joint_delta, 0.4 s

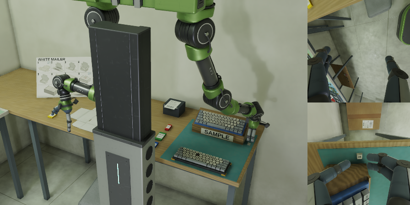R joints 26 20 47 33 -36 128, 567 -420 844, -1 1 -100, -100 -7 1, 34, tips 0 -26 129, 12 25 131, -12 25 131. L joints 92 -14 112 -13 -115 -18, 47 523 977, -4 36 -93, -27 -90 -33, 126, tips 0 75 145, 12 -74 147, -12 -74 147. Torso joints 833. Base. Camera -1126 -686 1933, 78 42 -47, 47 -88 0

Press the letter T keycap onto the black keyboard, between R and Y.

R499502492502507495501t500500501i500500500m500500500 L500500500500500501500 B500500500
